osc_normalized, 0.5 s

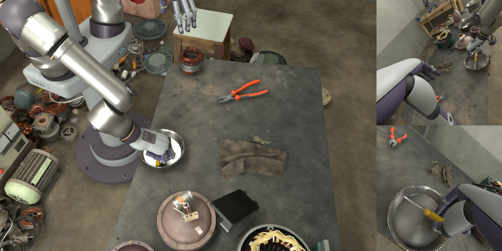R 571 -333 40, 0 3 -100, 94 35 1, 9, tips 17 39 137, 24 65 138, 6 64 137, -11 28 71. L 465 -11 321, 0 0 -100, -87 49 0, 106, tips 17 12 136, 28 -115 137, 5 -116 138, -18 -116 134. Camera 876 -725 833, -28 54 -79, 90 44 -1

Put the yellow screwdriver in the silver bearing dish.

[0.000, 0.000, 0.000, 0.000, 0.000, 0.000, 0.70, -0.002, -0.076, 0.019, 0.001, 0.059, 0.013, 0.000, 0.037, 0.012, 0.000, 0.000, 0.000, 0.000, 0.000, 0.000, 0.000, 0.000, 0.000, -1.00, 0.000, 0.000, 0.000, 0.000, 0.000, 0.000, 0.000, 0.000, 0.000, 0.000, 0.000, 0.000]
